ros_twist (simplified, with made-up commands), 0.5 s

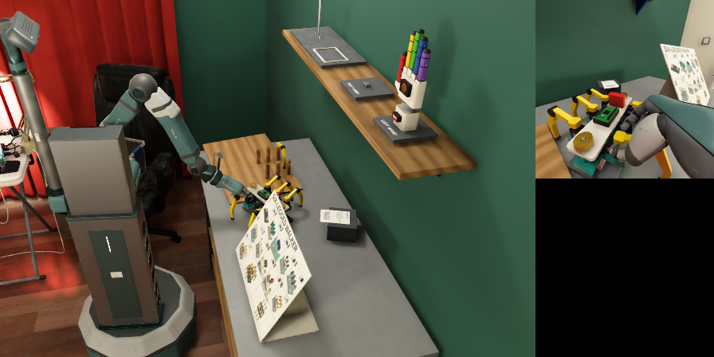R -39 -555 106, 35 -55 -76, -79 -61 8, 17, tips 15 24 124, 15 69 125, 7 43 69. Base. Camera -1552 -529 1258, 81 -6 -58, -7 -100 0

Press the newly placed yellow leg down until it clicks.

twist: {linear: {x: 0.003, y: -0.001, z: 0.051}, angular: {x: 0.12, y: 0.17, z: 0.14}}
gripper: {position: 0.009}
thumb: {thumb_x: 0.000, thumb_y: 0.011, thumb_z: 0.000}
index: {index_x: 0.000, index_y: -0.013, index_z: 0.001}
middle: {middle_x: 0.000, middle_y: 0.001, middle_z: 0.009}
cmd_vel: {linear: {x: 0.000, y: 0.000}, angular: {z: 0.000}}
